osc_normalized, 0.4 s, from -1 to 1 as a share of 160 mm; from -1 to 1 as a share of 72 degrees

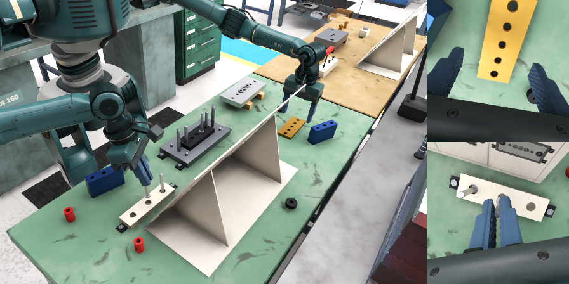R 436 -182 100, 26 13 -96, 47 -88 1, 7. L 569 360 57, 0 0 -100, -100 -3 0, 76. Base. Camera 858 -526 644, -44 64 -63, 80 60 5

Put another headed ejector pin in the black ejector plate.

[-0.030, 0.115, 0.252, 0.001, -0.002, 0.059, 1.00, 0.000, 0.000, 0.000, 0.000, 0.000, 0.000, -0.38, 0.000, 0.000, 0.000]
